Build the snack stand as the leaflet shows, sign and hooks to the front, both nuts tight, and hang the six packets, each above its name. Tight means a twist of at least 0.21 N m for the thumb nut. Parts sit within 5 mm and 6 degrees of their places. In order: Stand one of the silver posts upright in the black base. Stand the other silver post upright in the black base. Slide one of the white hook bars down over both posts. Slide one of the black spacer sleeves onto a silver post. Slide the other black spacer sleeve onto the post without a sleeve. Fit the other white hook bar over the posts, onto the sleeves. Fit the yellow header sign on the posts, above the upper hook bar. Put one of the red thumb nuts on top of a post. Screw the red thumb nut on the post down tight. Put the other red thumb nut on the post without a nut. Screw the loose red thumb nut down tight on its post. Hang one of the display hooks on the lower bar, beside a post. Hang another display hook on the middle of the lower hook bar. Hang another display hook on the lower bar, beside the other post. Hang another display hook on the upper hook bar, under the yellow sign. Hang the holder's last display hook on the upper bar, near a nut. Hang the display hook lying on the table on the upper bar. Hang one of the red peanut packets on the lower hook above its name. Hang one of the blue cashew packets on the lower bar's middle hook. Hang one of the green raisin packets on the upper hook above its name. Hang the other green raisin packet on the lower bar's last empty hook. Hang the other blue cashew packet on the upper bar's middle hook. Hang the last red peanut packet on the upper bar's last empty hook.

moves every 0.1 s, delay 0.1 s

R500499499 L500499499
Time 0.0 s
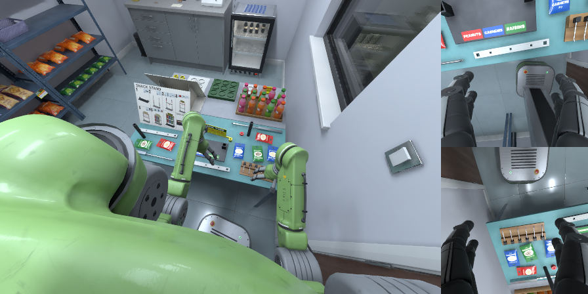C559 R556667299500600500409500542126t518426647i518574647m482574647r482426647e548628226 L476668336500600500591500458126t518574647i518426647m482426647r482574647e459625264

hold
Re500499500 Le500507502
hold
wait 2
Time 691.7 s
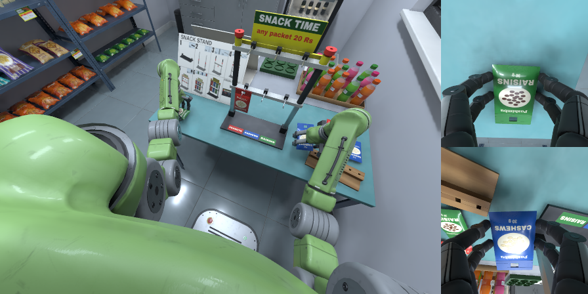C559 R596639335509592538402502518070t519455647i518541646m482541646r482455646e562619249 L446656401500600500458500409070t518545647i518459646m482458646r482544647e453604324

R475492491515503498500
R474494495515503497500
R472494498514502497500
R471494500514502498500
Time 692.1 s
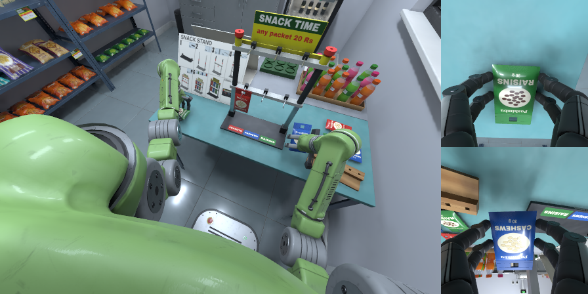C559 R586636332515581557403501524070t519455647i518541646m482541646r482455646e553627235 L446656401500600500458500409070t518545647i518459646m482458646r482544647e453604324

R471494501514502498500
R470495503514501497500
R470496505514501497500
R470498506513501497500
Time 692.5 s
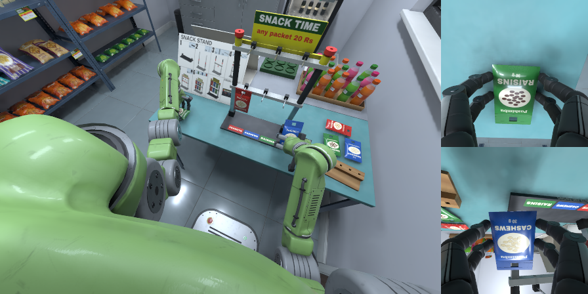C559 R573633333520567571404501526070t519455647i518541646m482541646r482455646e549631224 L446656401500600500458500409070t518545647i518459646m482458646r482544647e453604324

R469499507511501498500
R468499509510501498500
R469498510509501498500
R469498510508500498500
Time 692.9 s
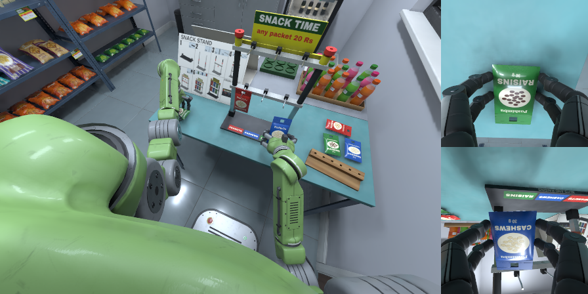C559 R560632338524554581404500529070t519455647i518541646m482541646r482455646e548634219 L446656401500600500458500409070t518545647i518459646m482458646r482544647e453604324

R469498511508500498500
R470499511507500498500
R472500511507500498500
R475499510507501499500
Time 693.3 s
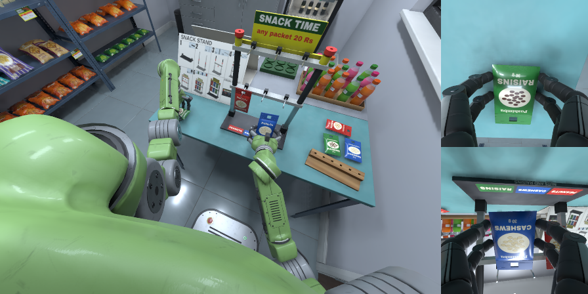C559 R547631343527544586404501529070t519455647i518541646m482541646r482455646e548636221 L446656401500600500458500409070t518545647i518459646m482458646r482544647e453604324

R477499508506500499500
R483499505505500499500
R489500503
R494500501502500500500
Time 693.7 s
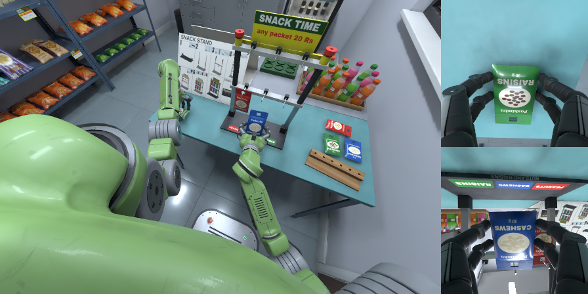C559 R538631347529536589405500530070t519455647i518541646m482541646r482455646e546637224 L446656401500600500458500409070t518545647i518459646m482458646r482544647e454604324

hold
hold
hold
hold
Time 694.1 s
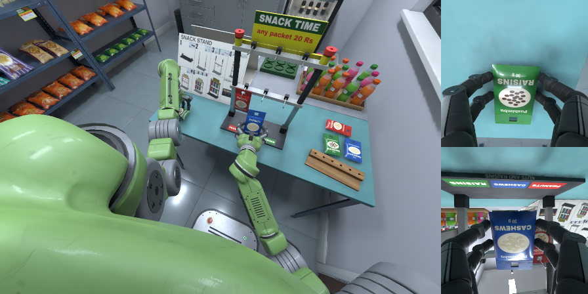C559 R536631348529535589405500530070t519455647i518541646m482541646r482455646e546637225 L446656401500600500458500409070t518545647i518459646m482458646r482544647e453604324

R501499499
hold
R501499499
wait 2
R502496500
R503492501500501500500
R503487502
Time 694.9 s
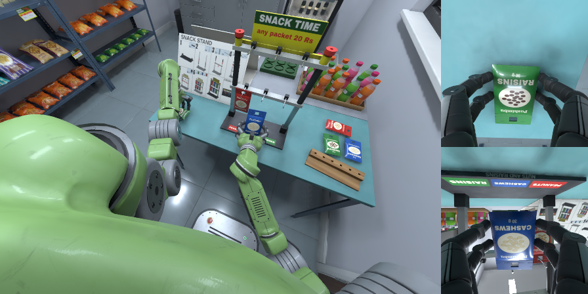C559 R537630348529535589405500531070t519455647i518541646m482541646r482455646e546637225 L446656401500600500458500409070t518545647i518459646m482458646r482544647e453604324

R503484502500502500500
R503484503500502500500
R502485504500502500500
R503488506500503500500
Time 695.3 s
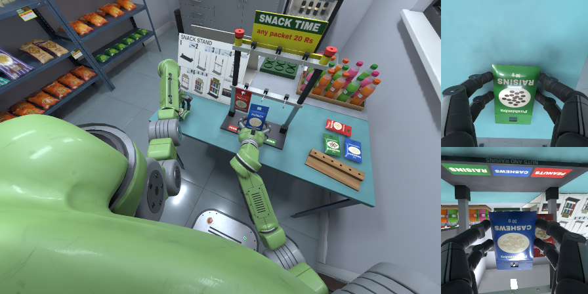C559 R538624350531535589406500533070t519455647i518541646m482541646r482455646e545636229 L446656401500600500458500409070t518545647i518459646m482458646r482544647e453604324

R504491506500503500500
R504494506500503500500
R502495505
R501497502
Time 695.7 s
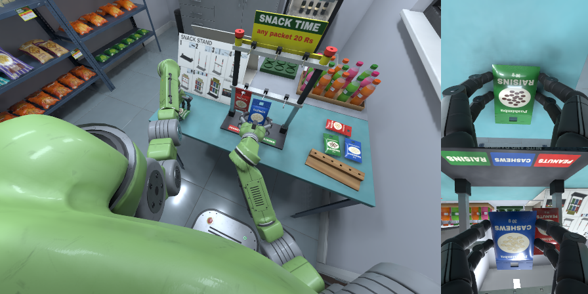C559 R540621353534535587407500537070t519455647i518541646m482541646r482455646e543635233 L446656401500600500458500409070t518545647i518459646m482458646r482544647e453604324

hold
hold
R501499500
R501500502
R501501503
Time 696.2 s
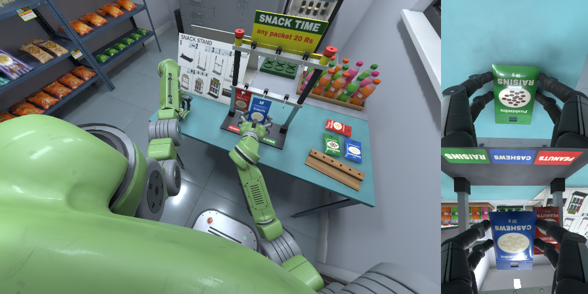C559 R540621354535535587407500537070t519455647i518541646m482541646r482455646e543634235 L446656401500600500458500409070t518545647i518459646m482458646r482544647e453604324

R502501504
R503501504
R503502504
R502502503500501499500
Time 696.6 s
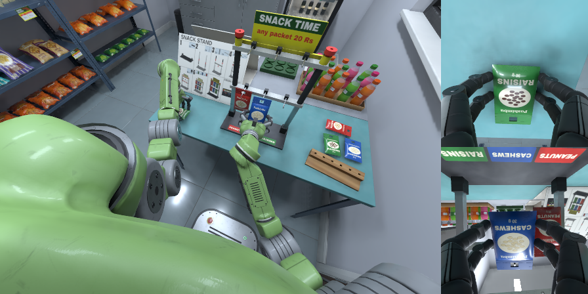C559 R540621356535535587407500537070t519455647i518541646m482541646r482455646e542634236 L446656401500600500458500409070t518545647i518459646m482458646r482544647e453604324

R502501503
R502501503501501500500
R502501504
R502501505501501500500
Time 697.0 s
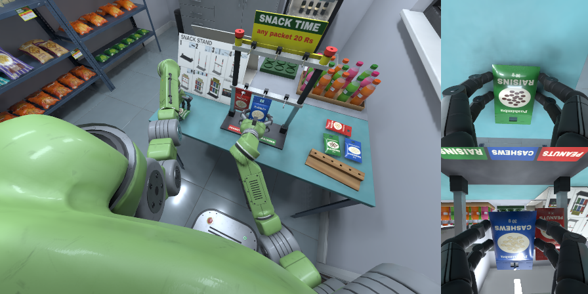C559 R541622358536534587408501538070t519455647i518541646m482541646r482455646e542634237 L446656401500600500458500409070t518545647i518459646m482458646r482544647e453604324

R502500505501502500500
R502499505
R501499504500502500500
R501499504500502500500
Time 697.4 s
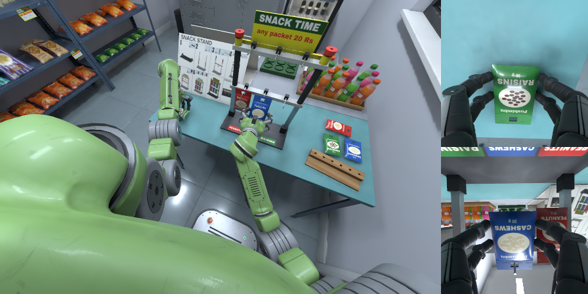C559 R542623360538533586408500540070t519455647i518541646m482541646r482455646e541634239 L446656401500600500458500409070t518545647i518459646m482458646r482544647e453604324

R502499504501502500500
R502501504501502500500
R502501503
R501500501500501500500
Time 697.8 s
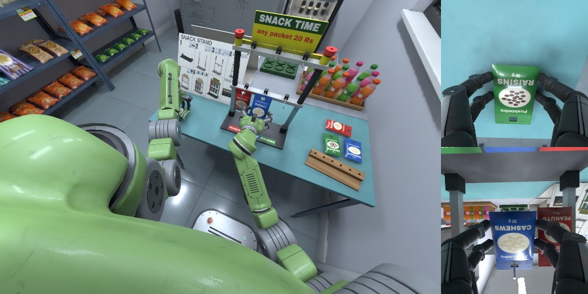C559 R543623362541533585410500543070t519455647i518541646m482541646r482455646e541633242 L446656401500600500458500409070t518545647i518459646m482458646r482544647e453604324

hold
hold
hold
Rt500504500i500495500m500494500r500506500
Rt500501500i500498500m500498500r500502500
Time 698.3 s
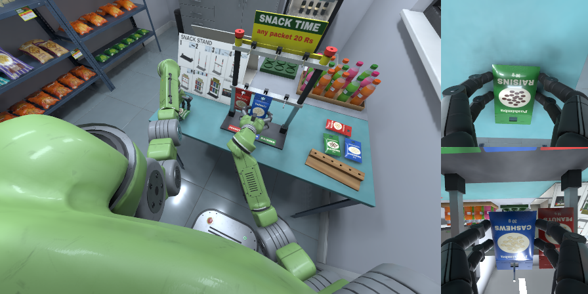C559 R543623363541533585410500544070t519455647i518541647m482541647r482455646e540633242 L446656401500600500458500409070t518545647i518459646m482458646r482544647e454604324

Rt500499500i500501500m500501500r500499500
Rt500498500i500501500m500501500r500499500
Rt500498500i500502500m500502500r500498500
Rt500497500i500503500m500503500r500497500
Rt500494500i500508500m500508500r500494500
Rt500496500i500509500m500509500
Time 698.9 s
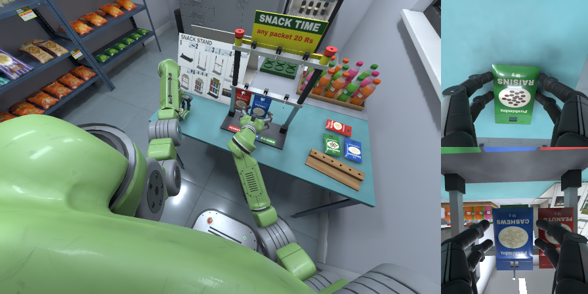C559 R543623363541533585410500544075t519452647i518543647m482543647r482453646e540633242 L446656401500600500458500409070t518545647i518459646m482458646r482544647e453604324

Rr500497500
hold
Rm500501500
hold
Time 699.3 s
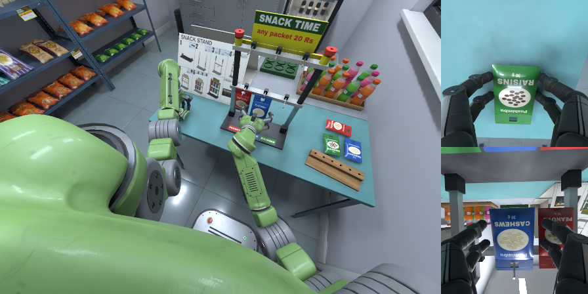C559 R543623363541533585410500544087t519448647i518552647m482552647r482448647e540633242 L446656401500600500458500409070t518545647i518459646m482458646r482544647e453604324

hold
hold
hold
hold
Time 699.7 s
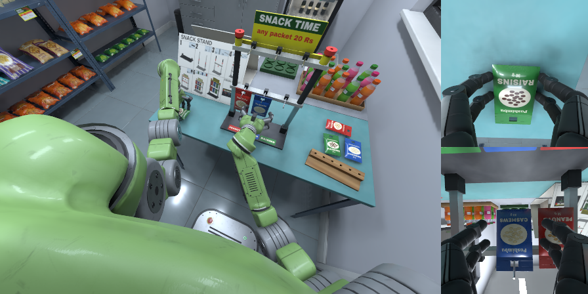C559 R543623363541533585410500544088t519448647i518552647m482552647r482448647e540633242 L446656401500600500458500409070t518545647i518459646m482458646r482544647e453604324

hold
hold
hold
hold
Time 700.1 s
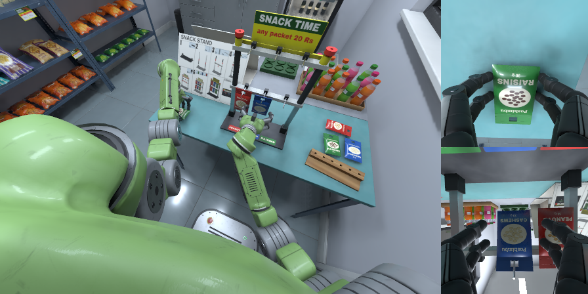C559 R543623363541533585410500544088t519448647i518552647m482552647r482448647e540633242 L446656401500600500458500409070t518545647i518459646m482458646r482544647e453604324

hold
hold
hold
hold
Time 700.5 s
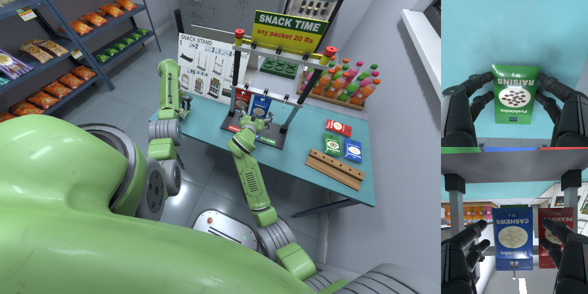C559 R543623363541533585410500544088t519448647i518552647m482552647r482448647e540633242 L446656401500600500458500409070t518545647i518459646m482458646r482544647e453604324

hold
hold
hold
hold
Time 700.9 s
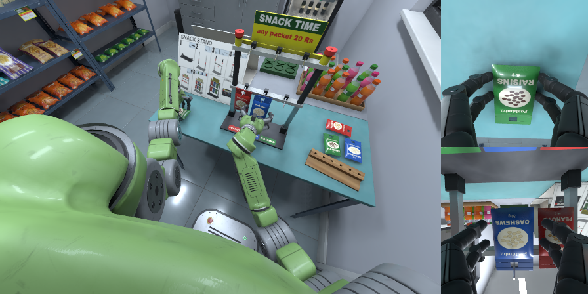C559 R543623363541533585410500544088t519448647i518552647m482552647r482448647e540633242 L446656401500600500458500409070t518545647i518459646m482458646r482544647e453604324

hold
hold
hold
hold
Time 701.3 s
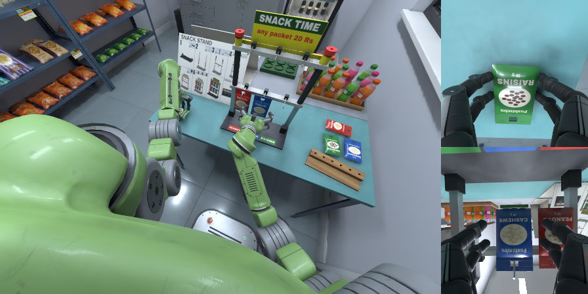C559 R543623363541533585410500544088t519448647i518552647m482552647r482448647e540633242 L446656401500600500458500409070t518545647i518459646m482458646r482544647e453604324

hold
hold
hold
hold
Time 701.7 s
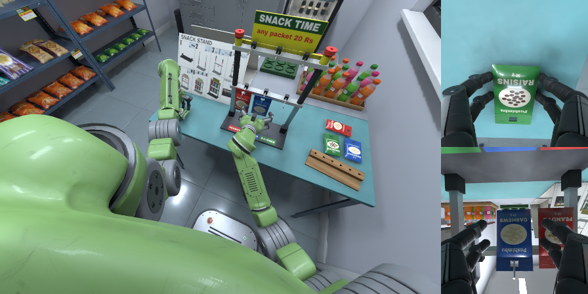C559 R543623363541533585410500544088t519448647i518552647m482552647r482448647e540633242 L446656401500600500458500409070t518545647i518459646m482458646r482544647e453604324

hold
hold
hold
hold
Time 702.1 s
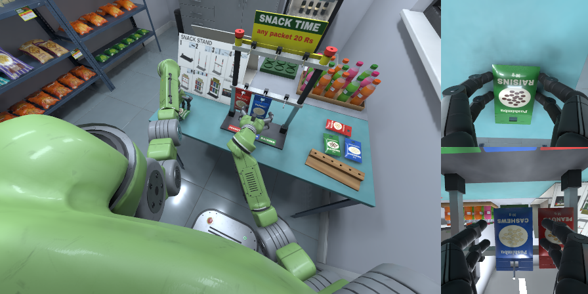C559 R543623363541533585410500544088t519448647i518552647m482552647r482448647e540633242 L446656401500600500458500409070t518545647i518459646m482458646r482544647e453604324

hold
hold
hold
hold
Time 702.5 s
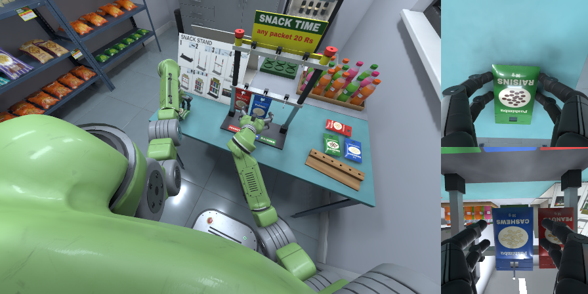C559 R543623363541533585410500544088t519448647i518552647m482552647r482448647e540633242 L446656401500600500458500409070t518545647i518459646m482458646r482544647e453604324

hold
hold
hold
hold
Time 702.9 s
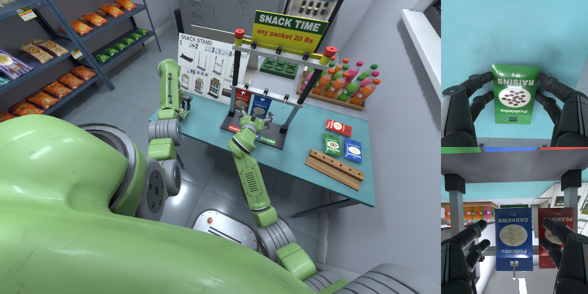C559 R543623363541533585410500544088t519448647i518552647m482552647r482448647e540633242 L446656401500600500458500409070t518545647i518459646m482458646r482544647e453604324

R498498490
R497498481499500500500
R501499474498499501500
R507500471496499502500
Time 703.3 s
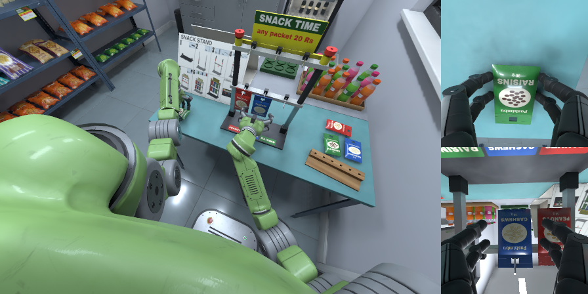C559 R542623359541534585410500544088t519448647i518552647m482552647r482448647e541634240 L446656400500600500458500409070t518545647i518459646m482458646r482544647e453604324

R517502472493498502500
R527503475491498503500
R534503477490497504500
R537503478489497505500
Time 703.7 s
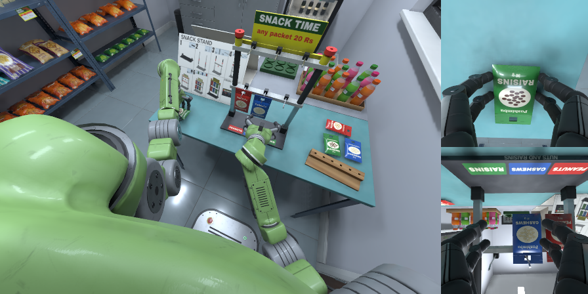C559 R548624348537543582409501541088t519448647i518552647m482552647r482448647e545634231 L446656401500600500458500409070t518545647i518459646m482458646r482544647e454604324

R538503479488497504500
R538503480488498504500
R537503480488498504500
R536504482488498504500
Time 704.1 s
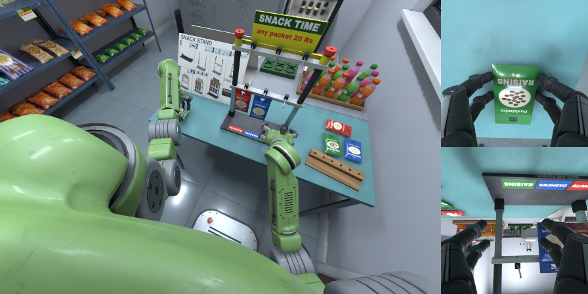C559 R563626339530558576407501536088t519448647i518552647m482552647r482448647e548632226 L446656401500600500458500409070t518545647i518459646m482458646r482544647e453604324

R537505486487498505500
R538506490486499505500
R539506494486500504500
R540506496486500504500
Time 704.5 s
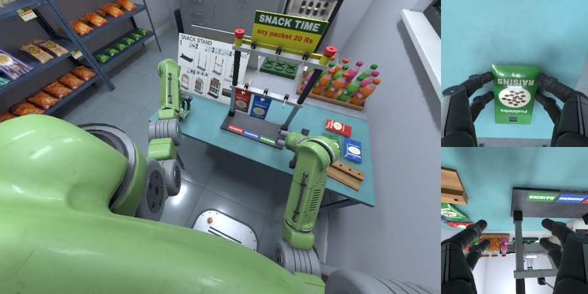C559 R578629333523573565406500533088t519448647i518552647m482552647r482448647e550628230 L446656401500600500458500409070t518545647i518459646m482458646r482544647e453604324

R540506496486499504500
R540506496486499504500
R541507495486500504500
R541507495486500504500
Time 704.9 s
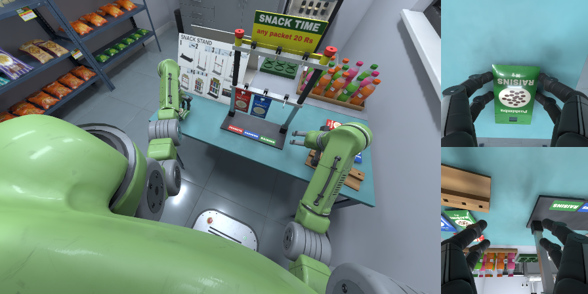C559 R595632330517586549405501532088t519448647i518552647m482552647r482448647e557621241 L446656401500600500458500409070t518545647i518459646m482458646r482544647e453604324

R539506499486499504500
R538506503487499504500
R538506508487500503500
R537507511487500503500
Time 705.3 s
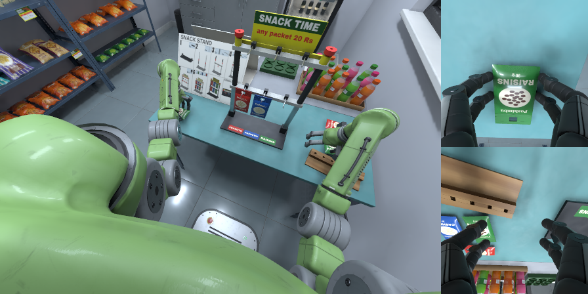C559 R611636329510595531405500530088t519448647i518552647m482552647r482448647e568612252 L446656401500600500458500409070t518545647i518459646m482458646r482544647e453604324

R537507514488500503500
R536508515489500503500
R535510515489501502500
R532512515490500501500
